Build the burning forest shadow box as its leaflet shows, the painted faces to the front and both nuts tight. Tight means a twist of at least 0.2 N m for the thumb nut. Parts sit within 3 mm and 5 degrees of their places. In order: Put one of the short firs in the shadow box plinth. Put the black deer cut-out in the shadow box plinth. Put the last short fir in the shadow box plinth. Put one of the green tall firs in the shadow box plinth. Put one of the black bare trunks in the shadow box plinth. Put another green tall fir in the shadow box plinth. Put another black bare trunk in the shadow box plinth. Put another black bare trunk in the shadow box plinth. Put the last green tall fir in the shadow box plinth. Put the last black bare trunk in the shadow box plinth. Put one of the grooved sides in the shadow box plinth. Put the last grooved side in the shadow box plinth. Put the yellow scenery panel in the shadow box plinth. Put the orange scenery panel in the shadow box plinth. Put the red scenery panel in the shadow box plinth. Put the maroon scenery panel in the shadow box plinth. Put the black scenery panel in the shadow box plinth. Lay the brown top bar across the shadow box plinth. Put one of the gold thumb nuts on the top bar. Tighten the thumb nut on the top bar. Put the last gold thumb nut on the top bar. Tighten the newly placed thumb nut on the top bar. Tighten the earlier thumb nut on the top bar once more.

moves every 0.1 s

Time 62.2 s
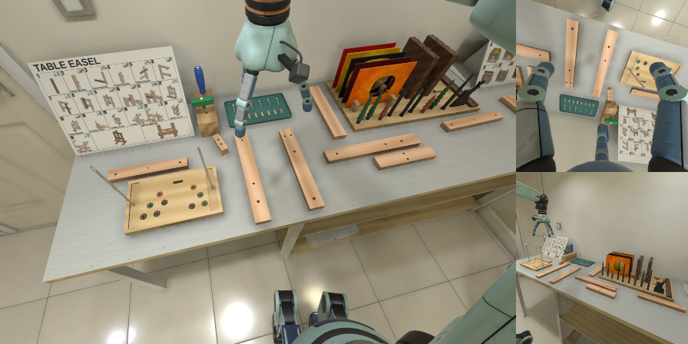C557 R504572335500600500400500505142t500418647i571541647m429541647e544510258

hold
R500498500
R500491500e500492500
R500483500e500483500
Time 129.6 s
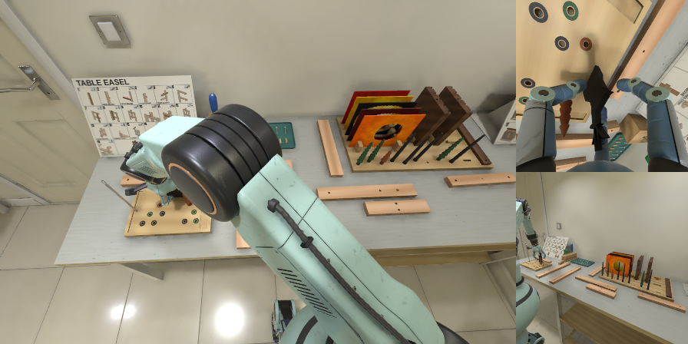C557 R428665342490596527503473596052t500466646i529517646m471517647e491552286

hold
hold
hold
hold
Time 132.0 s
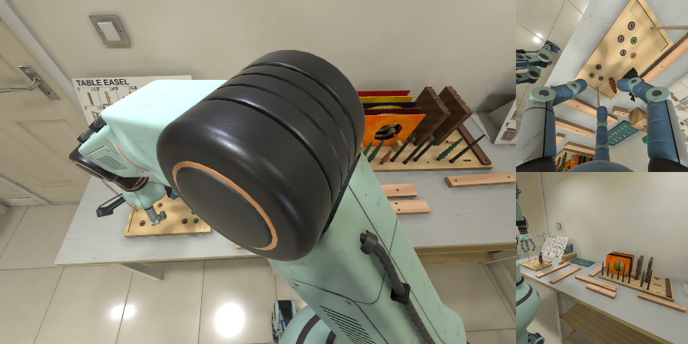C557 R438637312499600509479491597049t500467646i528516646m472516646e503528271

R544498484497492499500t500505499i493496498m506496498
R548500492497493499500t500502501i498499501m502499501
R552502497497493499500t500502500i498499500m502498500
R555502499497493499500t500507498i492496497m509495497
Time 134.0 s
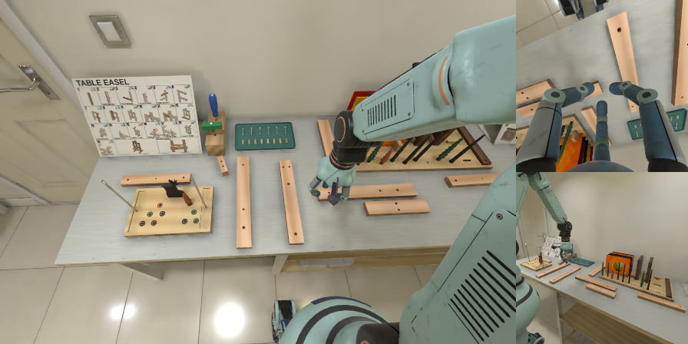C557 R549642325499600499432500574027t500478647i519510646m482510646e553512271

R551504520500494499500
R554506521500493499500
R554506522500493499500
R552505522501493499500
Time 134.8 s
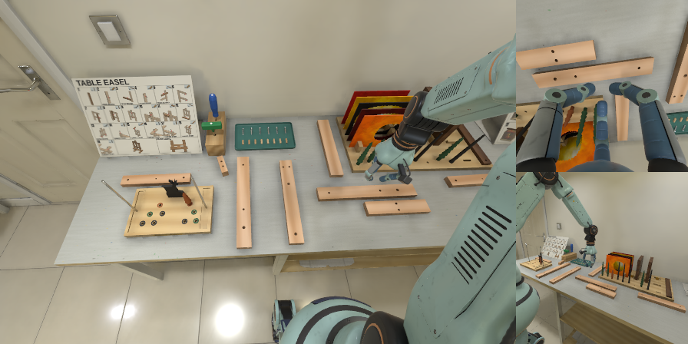C557 R595646342499600499418500557025t500480647i518510646m483510646e571523285

R551504520501493499500
R550504522500494499500
R544505527500495499500
R536506532500496499500
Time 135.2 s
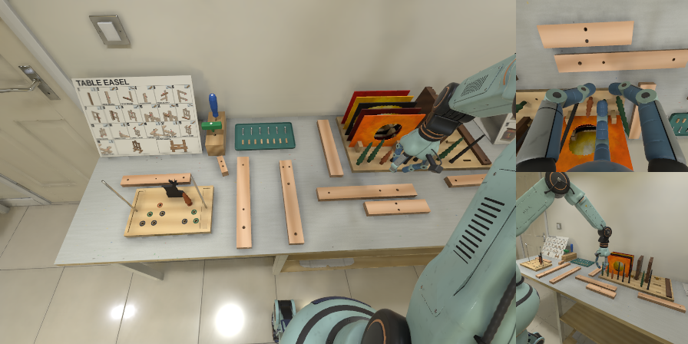C557 R617648352499600499413500549024t500480647i518510646m483510646e582532293

R523507538501497499500
R512509542
R505509539
R503509534
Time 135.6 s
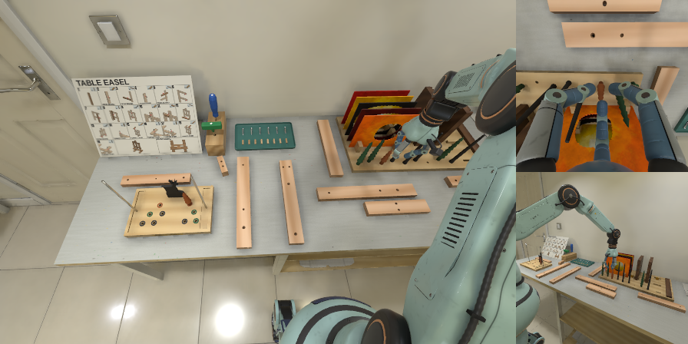C557 R624651368500600499412500547024t500480647i517510646m483510646e587545302

R502507525
R501505516
R500503508
R500501503500500500500
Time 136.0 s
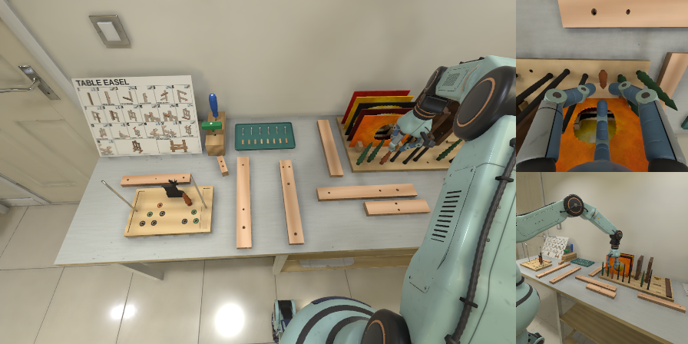C557 R625654376500600500412500547024t500480647i517510646m483510646e588553307

hold
hold
hold
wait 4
R499503500
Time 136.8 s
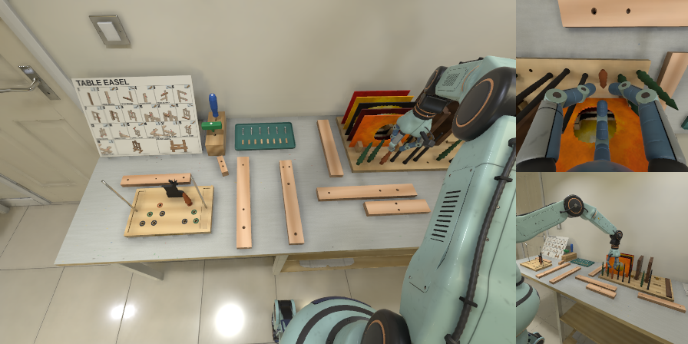C557 R625654376500600500412500547024t500480647i517510646m483510646e588553307

R499505500
R498508501
R498510501
R499514501
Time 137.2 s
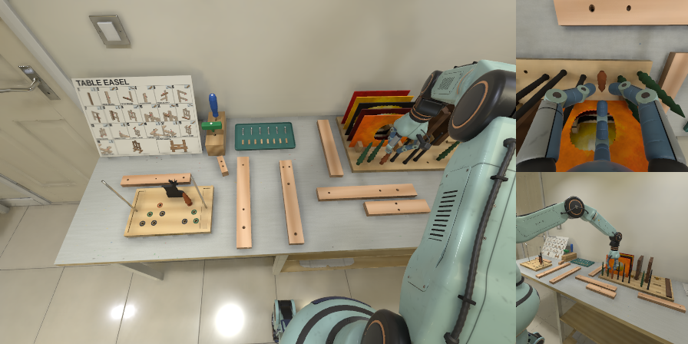C557 R624657376500600500412500547024t500480647i517510646m483510646e588554308

R500516501
R500515500
R500512500
R500509500
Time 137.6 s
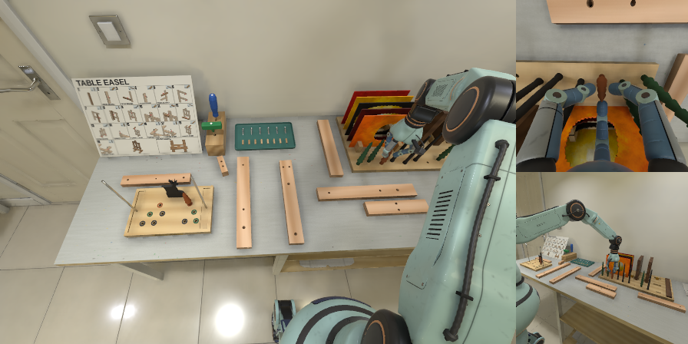C557 R624663376500600499412500547024t500480647i517510646m483510646e589558309

R500506500
hold
hold
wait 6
R501499500t500502499i498499499m501499499
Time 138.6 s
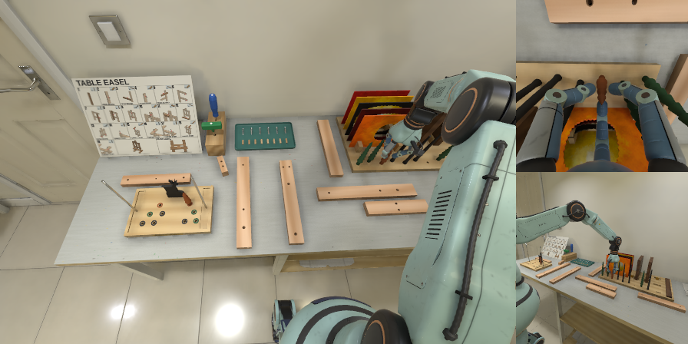C557 R624664376500600500412500547024t500480647i517510646m483510646e589559310

R501498500t500506498i493496497m506496497
Rt500505500i496498500m503498500
Rm502499501
Rt500502501i499500502m501500502
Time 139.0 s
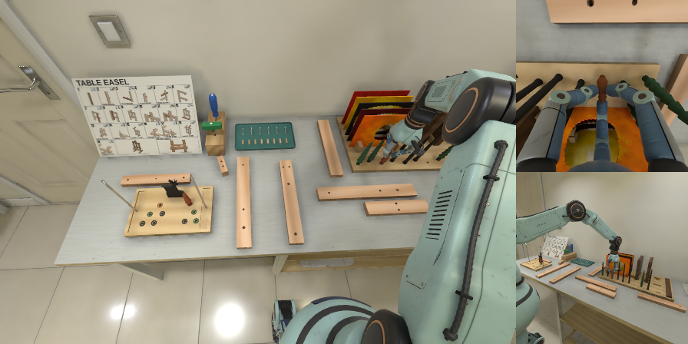C557 R624664376500600500412500547015t500485646i513508646m486508646e589558310

Rt500504501i497498501m502498501
Rt500505500i496498500m504498500
Rt500505500i495497500m504497500
Rt500504498i494497497m505497497
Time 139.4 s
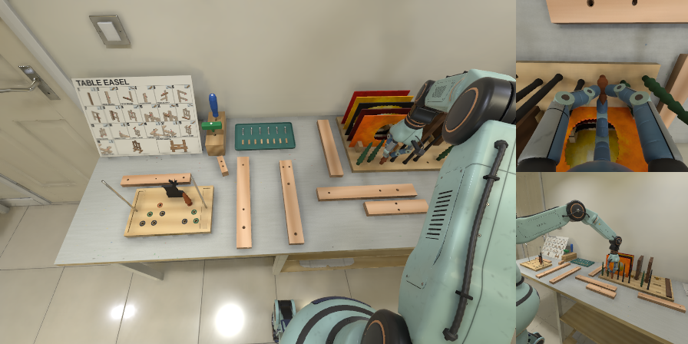C557 R624664376500600500412500547011t500488647i512507648m487508647e589558310

Rt500510494i487492491m513492492
Rt500515490i480488485m520489486
Rt500516490m520489486
Rt500515491i481489487m520489487
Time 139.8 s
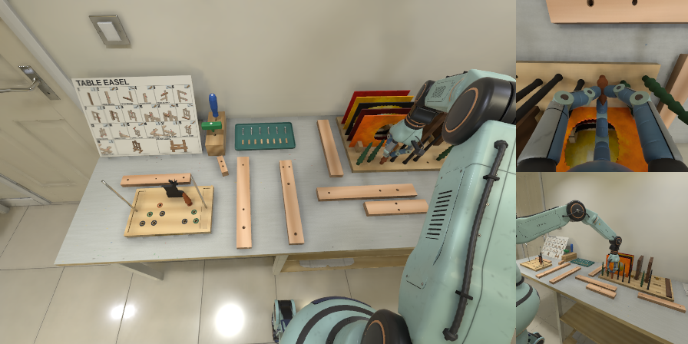C557 R624664376500600500412500547008t500490646i511506646m488506646e589558310

R499498500
R499497500t500514492
R500495500
R501493500
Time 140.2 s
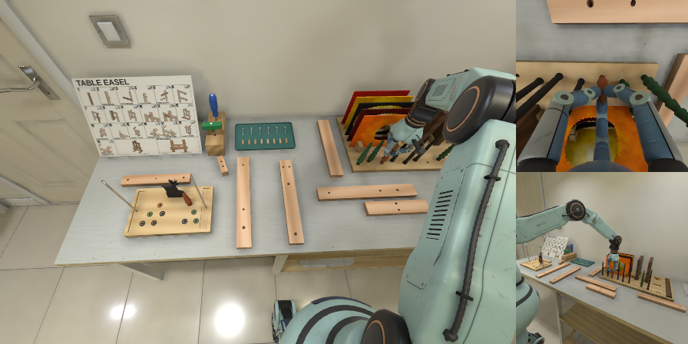C557 R624662376500600500412500547008t500490646i511506646m488506646e589558309

R501490500
R500488499
R500489499
R500491500
